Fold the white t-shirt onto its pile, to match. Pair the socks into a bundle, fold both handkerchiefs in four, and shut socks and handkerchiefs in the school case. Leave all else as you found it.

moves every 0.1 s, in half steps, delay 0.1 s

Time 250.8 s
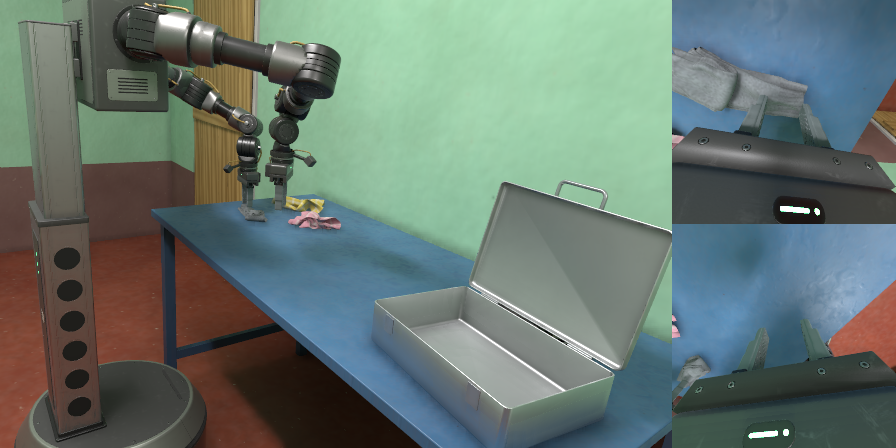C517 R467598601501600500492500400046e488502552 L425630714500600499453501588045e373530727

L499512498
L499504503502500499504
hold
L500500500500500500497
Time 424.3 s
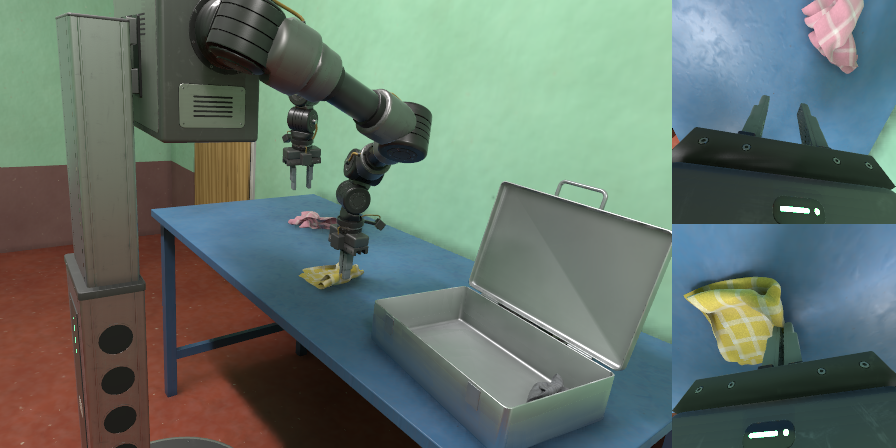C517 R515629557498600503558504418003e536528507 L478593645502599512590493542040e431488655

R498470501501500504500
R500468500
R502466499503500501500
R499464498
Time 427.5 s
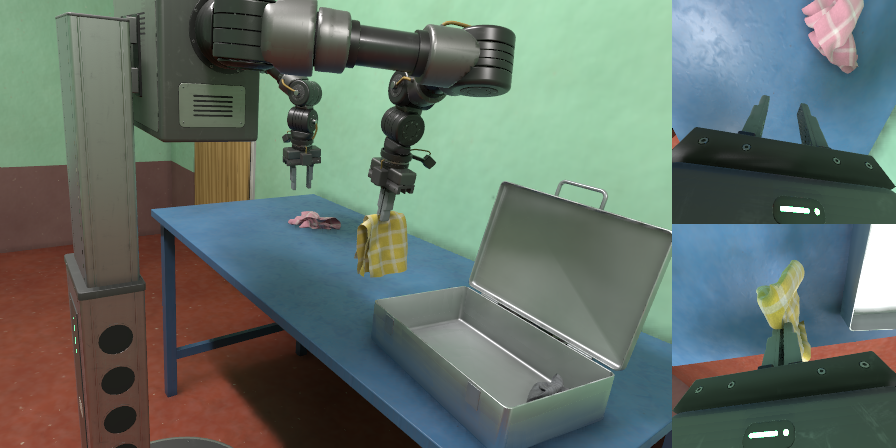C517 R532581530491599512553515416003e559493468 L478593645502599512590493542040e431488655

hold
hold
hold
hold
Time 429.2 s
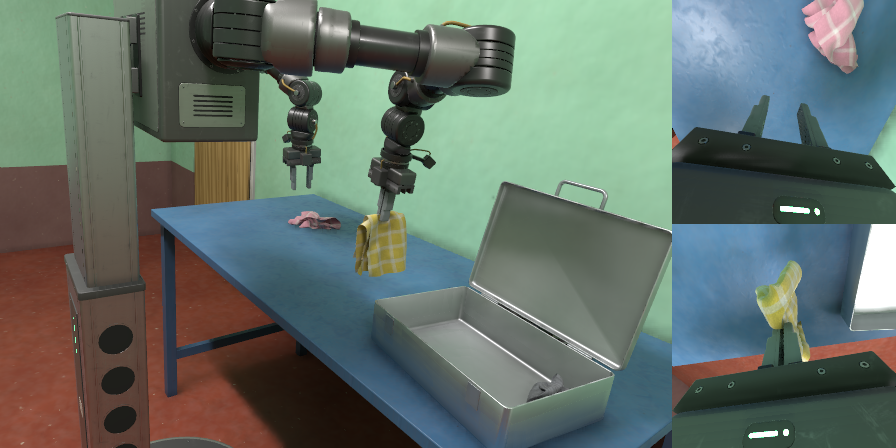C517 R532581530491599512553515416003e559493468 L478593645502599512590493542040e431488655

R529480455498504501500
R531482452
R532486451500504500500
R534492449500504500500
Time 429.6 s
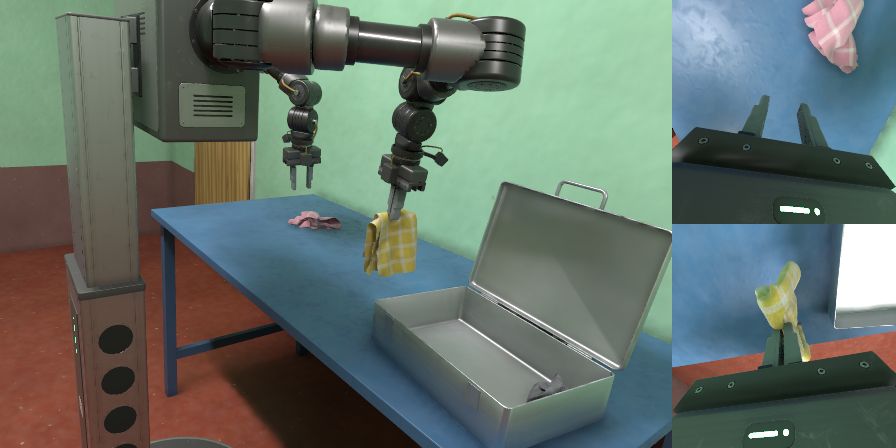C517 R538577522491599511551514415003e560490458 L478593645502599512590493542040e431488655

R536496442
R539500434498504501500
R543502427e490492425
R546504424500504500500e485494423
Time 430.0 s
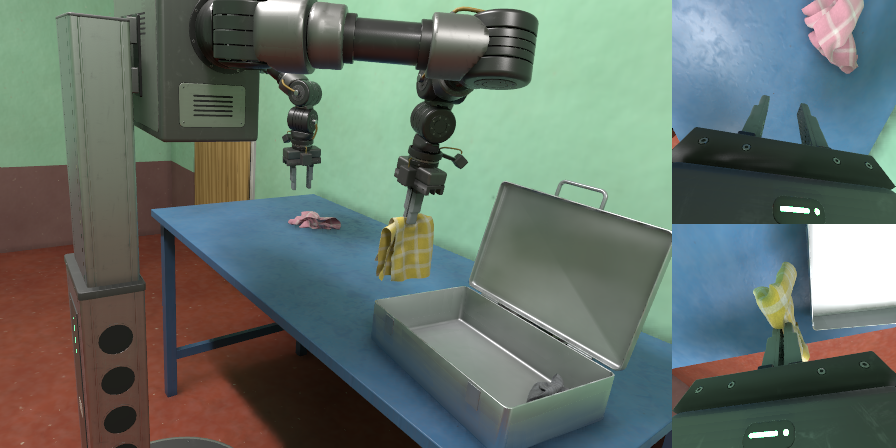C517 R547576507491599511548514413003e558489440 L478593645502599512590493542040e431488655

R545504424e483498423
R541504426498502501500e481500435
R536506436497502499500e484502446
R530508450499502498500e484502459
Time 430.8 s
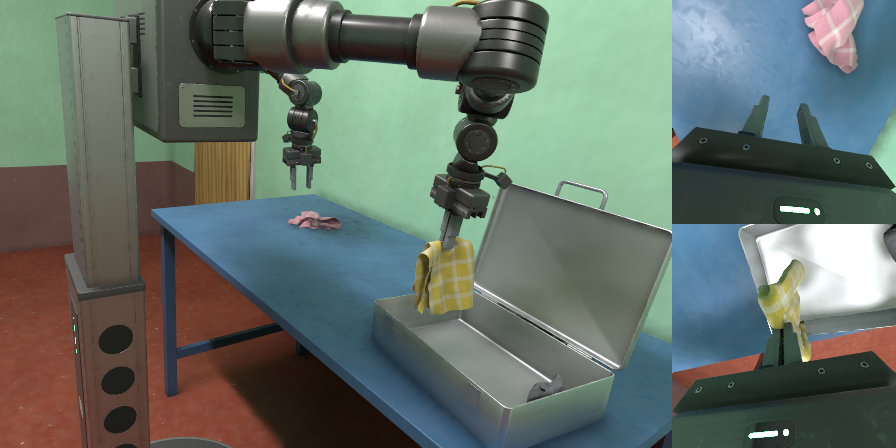C517 R560580485492599511546514412003e552490422 L478593645502599512590493542040e431488655

R506552487
R506554487
R506552485
R508548485
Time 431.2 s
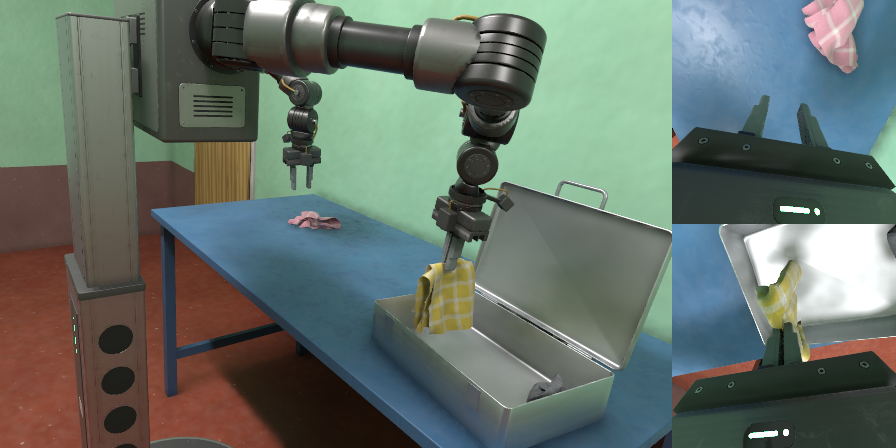C517 R561591482492599511546513412003e552495422 L478593645502599512590493542040e431488655

R509542482
R510534480502500499500
R511530477504502499500
R513530475504502501500
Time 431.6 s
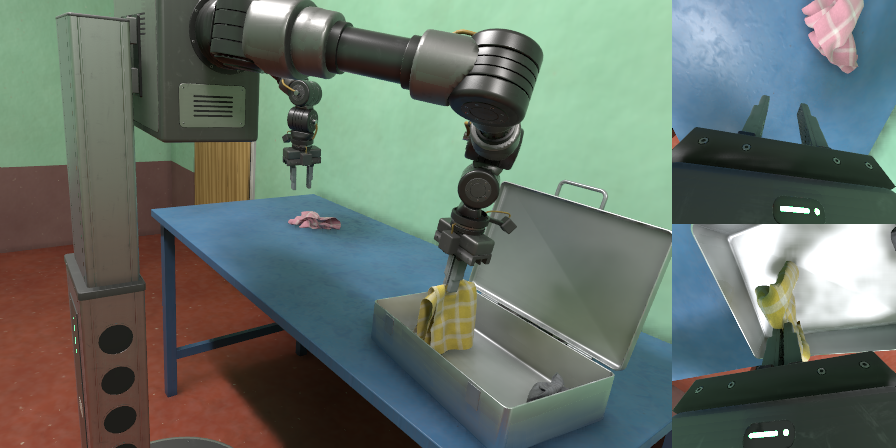C517 R563600478492599511546514412003e551500421 L478593645502599512590493542040e431488655

R513530475504500501500
R513528475504500501500
R514528472
R514528472503500501500
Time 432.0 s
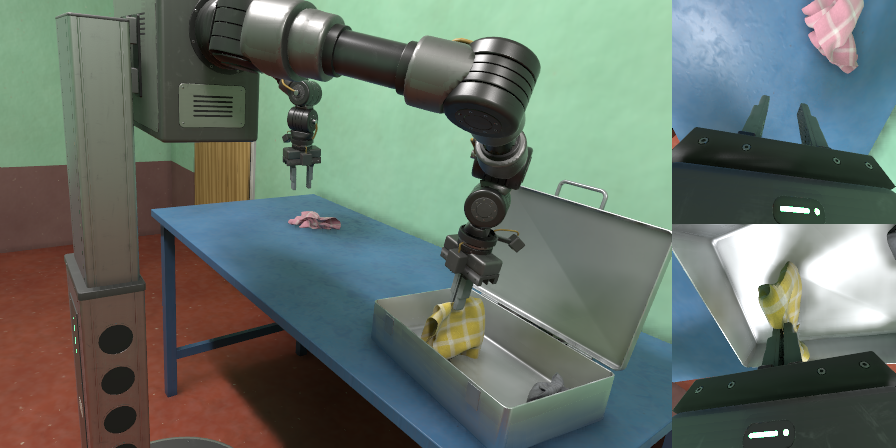C517 R566607473491599515545517413003e549503418 L478593645502599512590493542040e431488655

R514530472
R515530470503500501500e497506497
R515530470
R517526469502500499500
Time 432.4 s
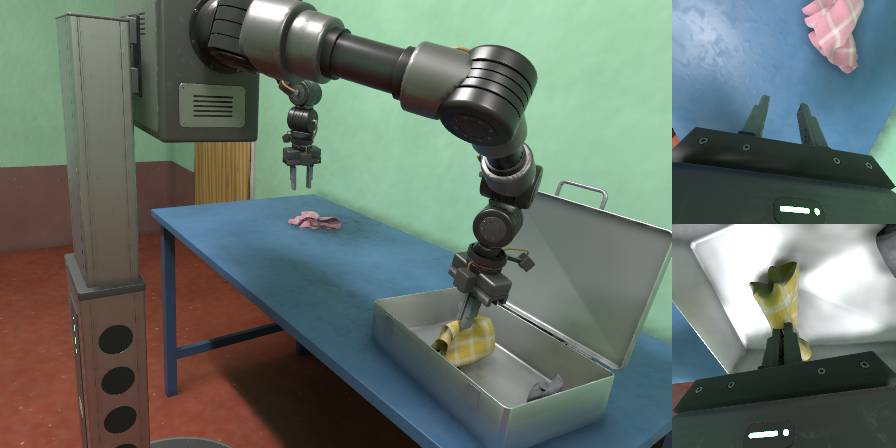C517 R570614466490598516545519413003e548505417 L478593645502599512590493542040e431488655

R515526470502500499500
R513526470503500501500
R514526472
R514524472
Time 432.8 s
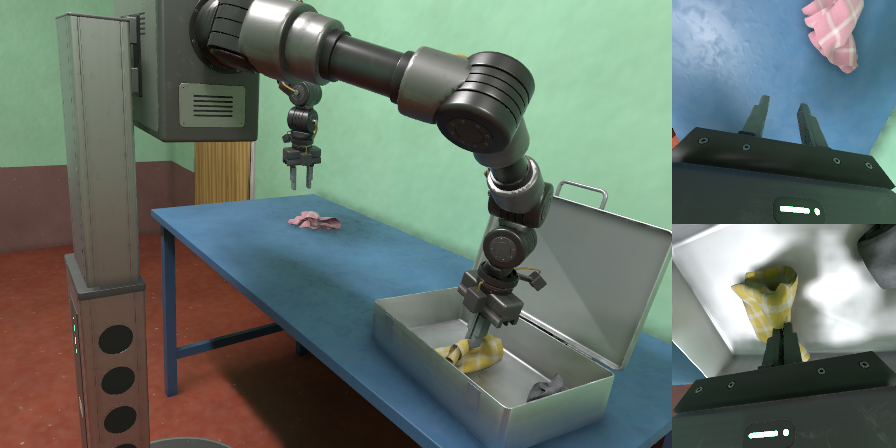C517 R573619460490598518545520413003e548508416 L478593645502599512590493542040e431488655

R515522474
R513520477
R511520477
R511520475499500498500
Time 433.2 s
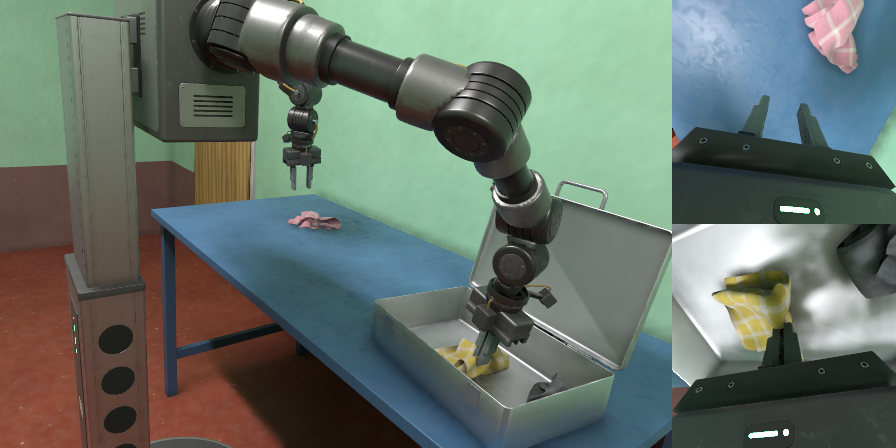C517 R576624455489598518545521413003e547510417 L478593645502599512590493542040e431488655

R511518477
R512516479497500499500
R511516477497500499500
R510516478497500499500
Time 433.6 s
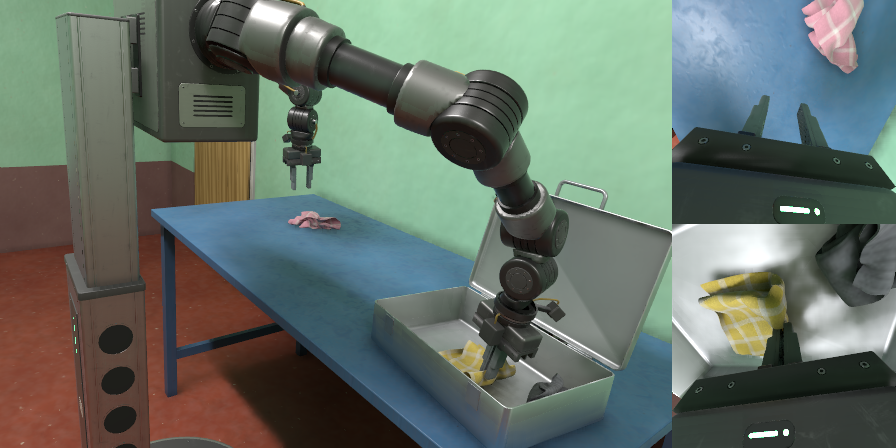C517 R578628449490598517546520413003e547514418 L478593645502599512590493542040e431488655

R510516480497500497500
R511512482
R506508487
hold
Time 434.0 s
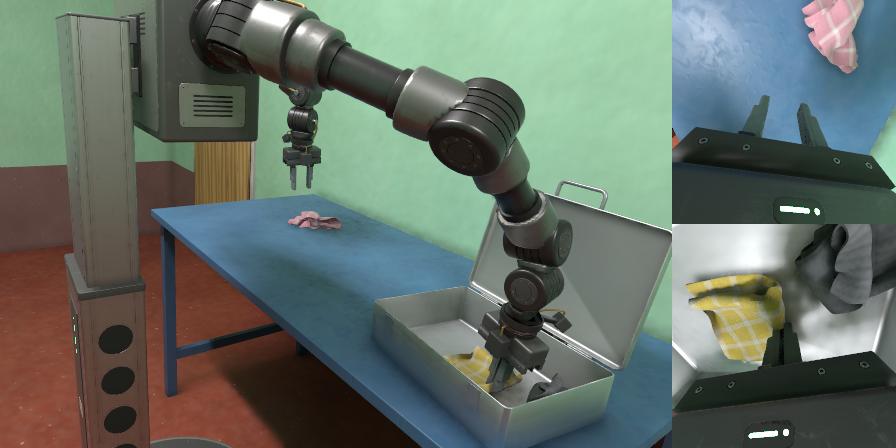C517 R580631445491598515546518413003e547515419 L478593645502599512590493542040e431488655

hold
hold
R501498497497500499507
R503498495497500499514
R502500493497502499500
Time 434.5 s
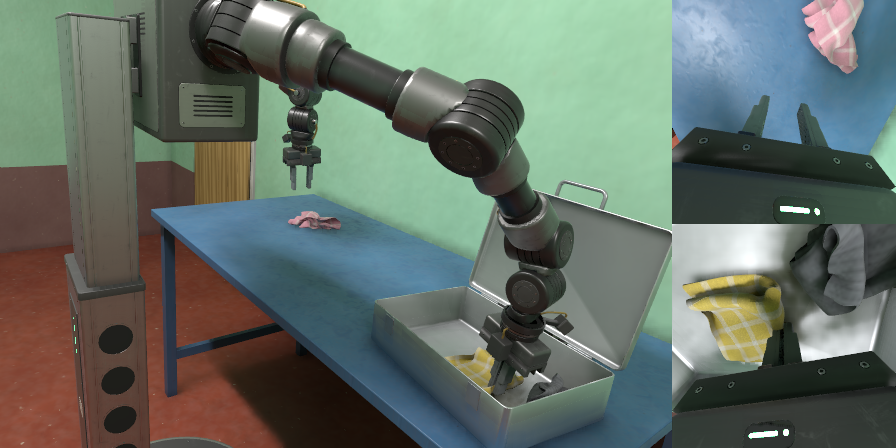C517 R581632445492599515546517413003e547515419 L478593645502599512590493542040e431488655

R502500493497502499509
R504498492497500499500
R504498492497500497500
R506498492495500497500
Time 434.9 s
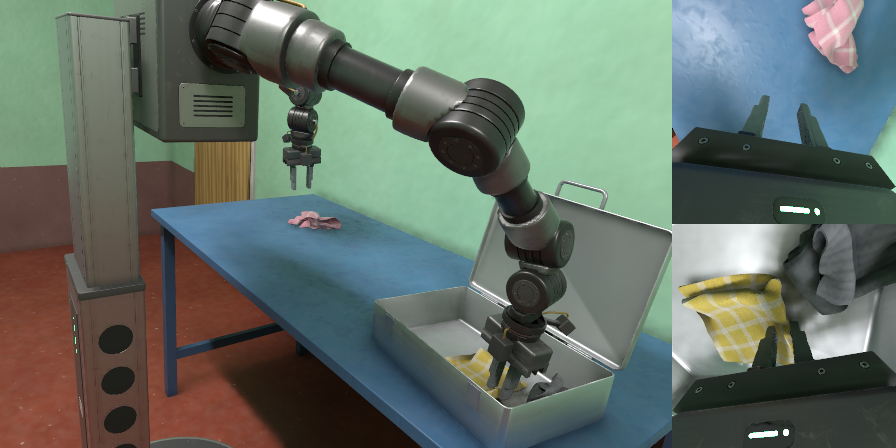C517 R581631443493599513545515412020e547515419 L478593645502599512590493542040e431488655

R505496490
R505496490496500499500
R506496487495500497500
R507494489495500497500
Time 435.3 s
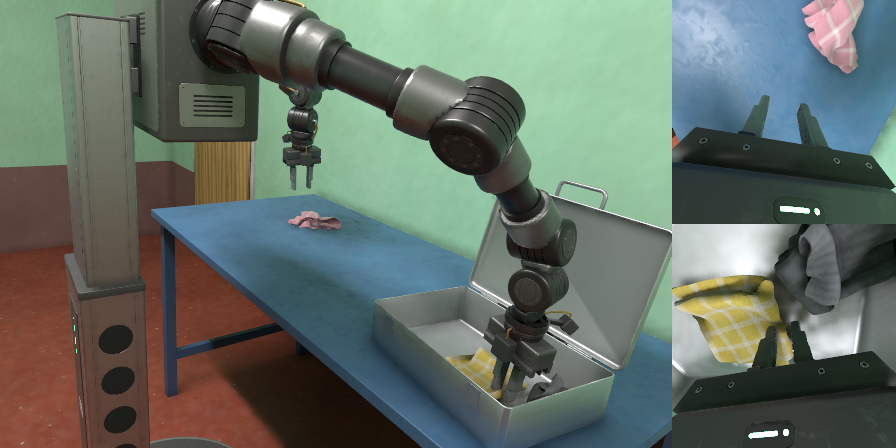C517 R582631441494599510546512412020e547515419 L478593645502599512590493542040e431488655

R504494488495500497500
R504492492495500497500
R503490495
R501486497497500499500
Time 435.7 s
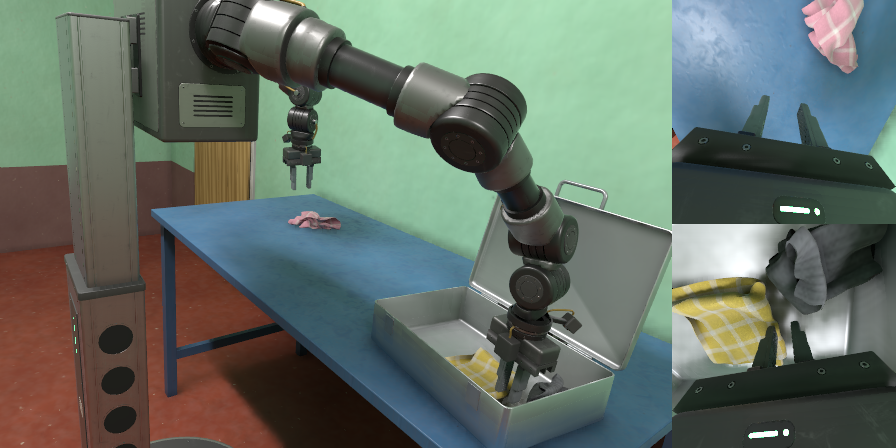C517 R584630439496600506546507411020e547514419 L478593645502599512590493542040e431488655

R499480498497500499505
R500470500497500499500
R499462503497500499500
R499456503497500499500
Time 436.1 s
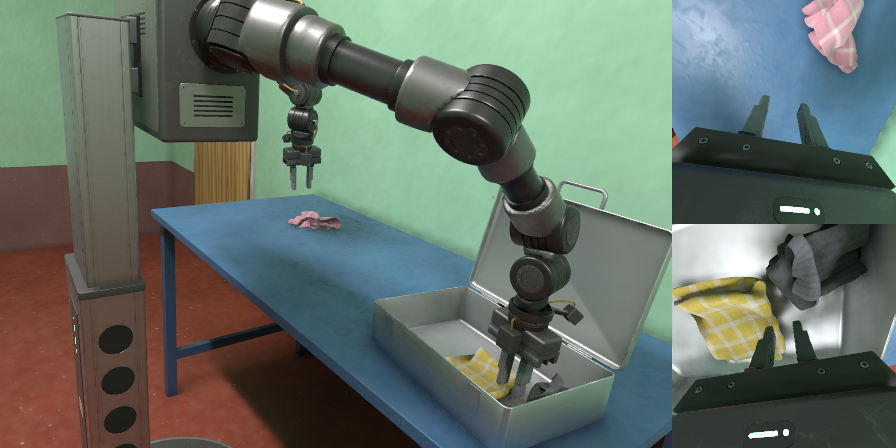C517 R584624438497600504546505411025e547509416 L478593645502599512590493542040e431488655

R498454501
R499456503
R499458503497500499505
R496462508
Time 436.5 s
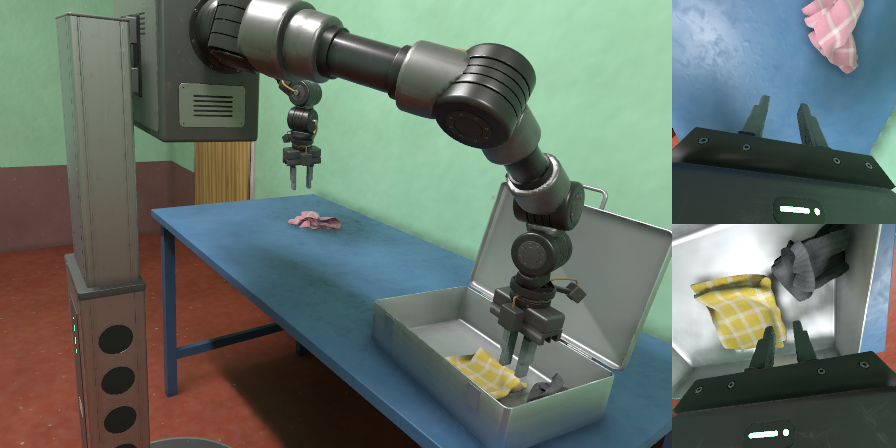C517 R584615439498600503546504411025e546503411 L478593645502599512590493542040e431488655

R494468513497500499503e503476497
R492470520e501480497
R488470527498502501500e499484498
R483470533
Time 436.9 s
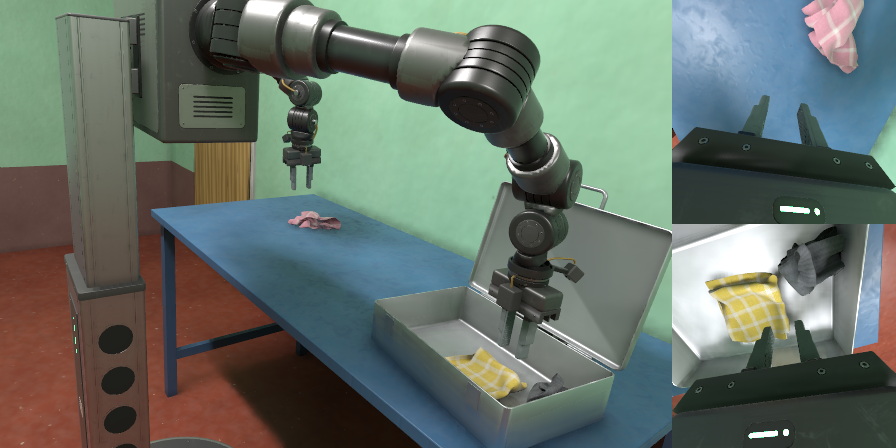C517 R583608442499600502546502411029e546500410 L478593645502599512590493542040e431488655

R482472540497502499500
R479472545497504499500
R476474550
R475476552500504500500
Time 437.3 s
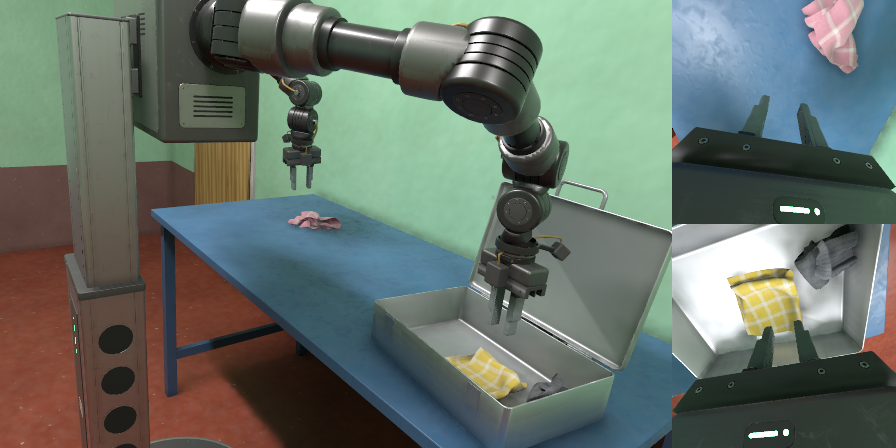C517 R579602450500600500544500410028e547497411 L478593645502599512590493542040e431488655

R475478552499504498505
R483486533
hold
R498500501501500502497
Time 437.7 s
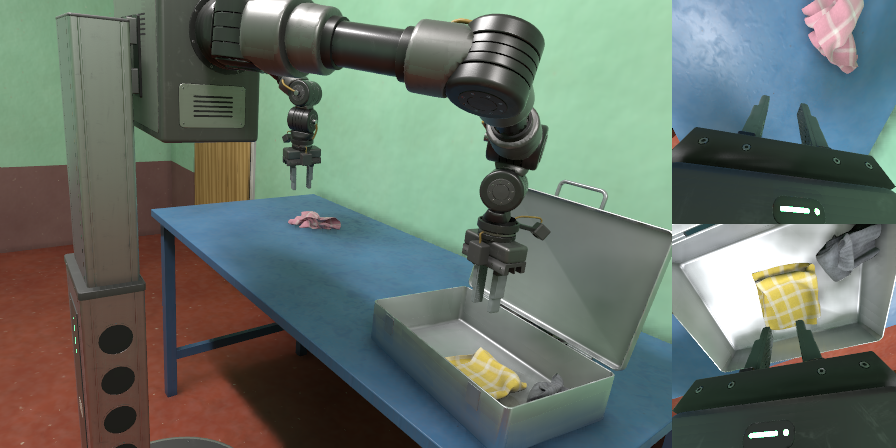C517 R574598459501600499542499409033e549496414 L478593645502599512590493542040e431488655

R500500500
hold
hold
hold
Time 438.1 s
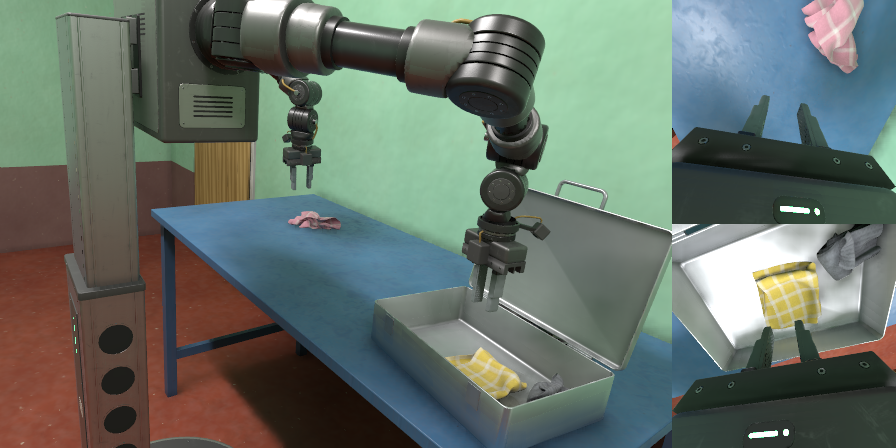C517 R574598459500600500542500409030e549496414 L478593645502599512590493542040e431488655

hold
hold
R501512489500498500496
R501524479500498500492
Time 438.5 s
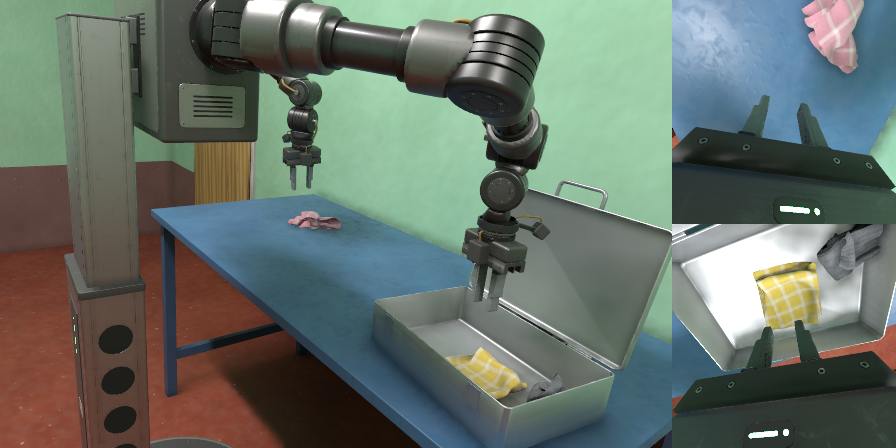C517 R574598459500600500542500409030e549496415 L478593645502599512590493542040e431488655

R501530472
R502530474500500500496
R502528474500498500500
R502528474500498500497
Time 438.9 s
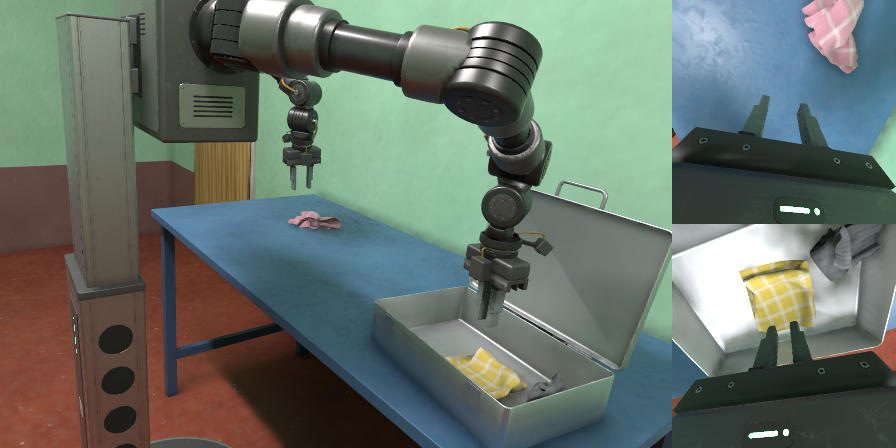C517 R575604454500600500543500410018e548499413 L478593645502599512590493542040e431488655

R502528474
R502528474499500498496
R502528474499498498500
R502528474
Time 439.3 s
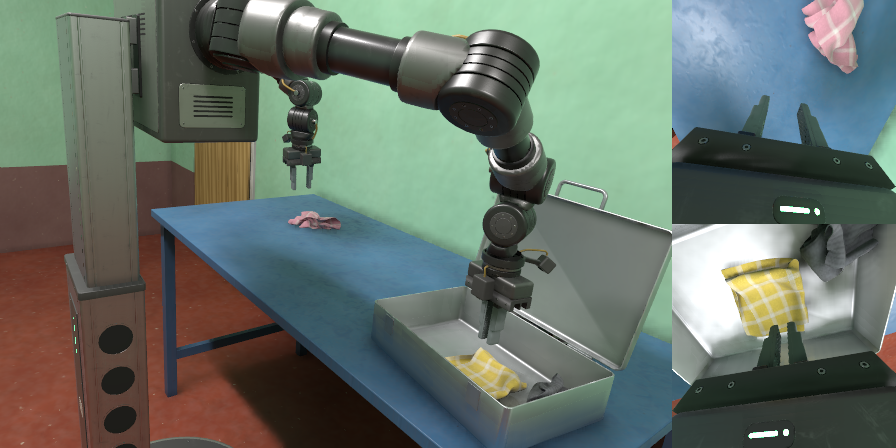C517 R575610448500600499544499410011e546501412 L478593645502599512590493542040e431488655

R502528474e497506497
R502528474500498500496e497506499
R503526476e497510499
R502528474500498500495e494512496
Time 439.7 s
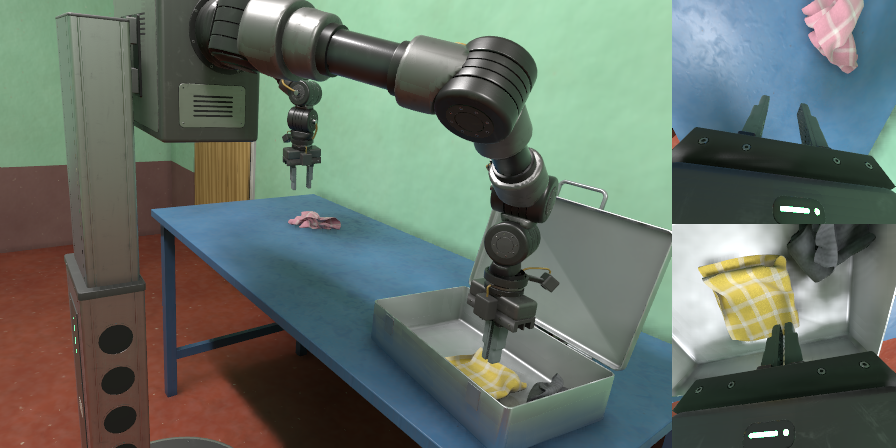C517 R576616443500600499545500411004e546503411 L478593645502599512590493542040e431488655

R502528474e494512496
R501526479e498512501
R500516487
R500506494
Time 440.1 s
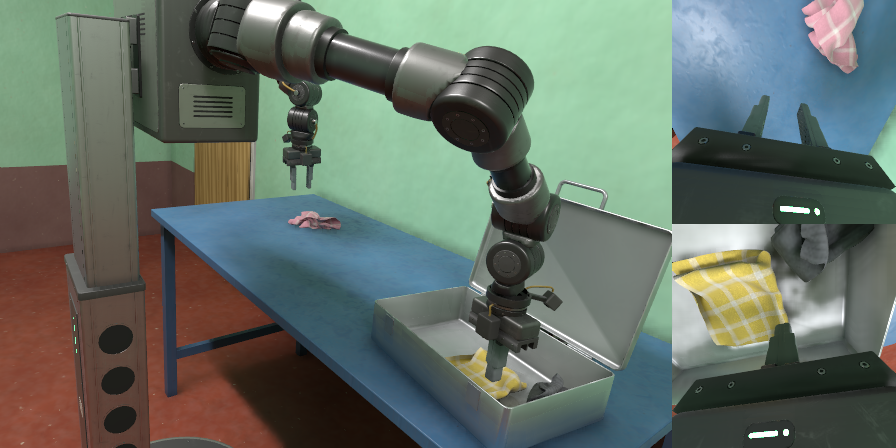C517 R576622438500600499546500411000e545506411 L478593645502599512590493542040e431488655

hold
hold
R500510500502500499500
R500520500
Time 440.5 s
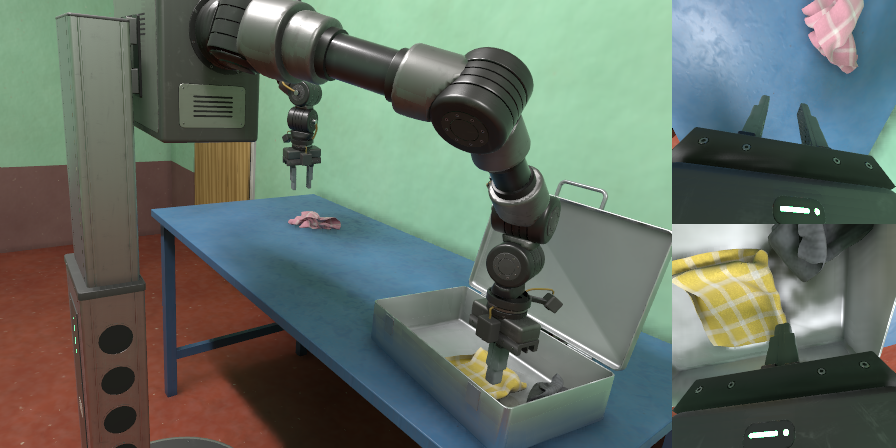C517 R576623438500600500545500411000e545506411 L478593645502599512590493542040e431488655

R500524500
R501520502
R499518503
R499514503
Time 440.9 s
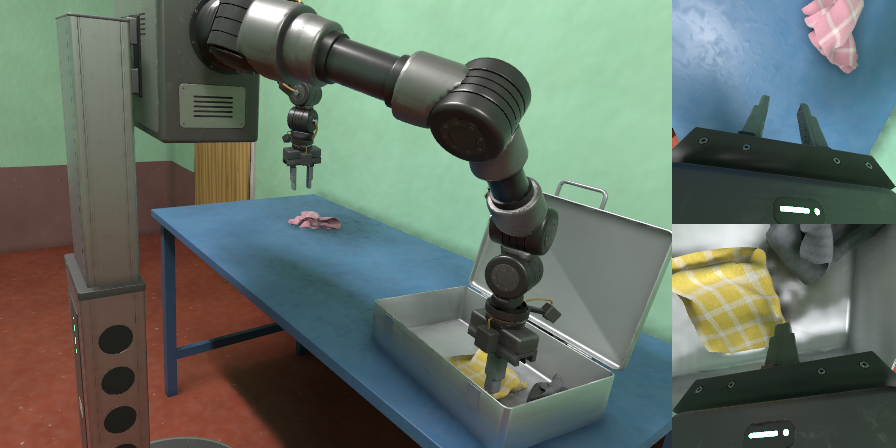C517 R576628438500600500546500411000e545509413 L478593645502599512590493542040e431488655

R501512502
R499512503
R495510504
R496506506
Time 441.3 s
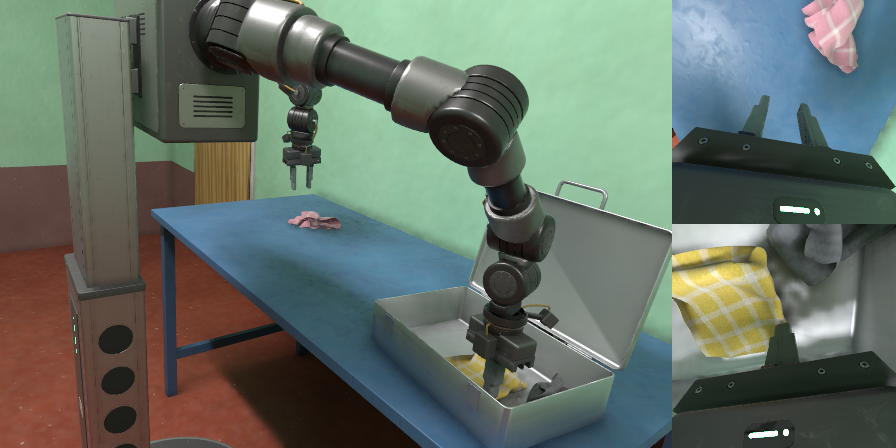C517 R576631438500600500545500411000e546512414 L478593645502599512590493542040e431488655

R496504508
R496502508
R495502510
R493502511
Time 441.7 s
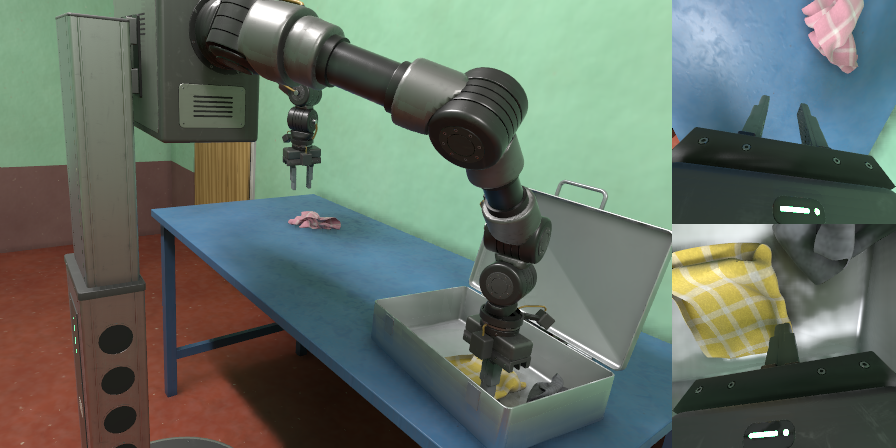C517 R575631440500600500545500411000e546512415 L478593645502599512590493542040e431488655

R493502511
R494502508
R495502510
R493502511
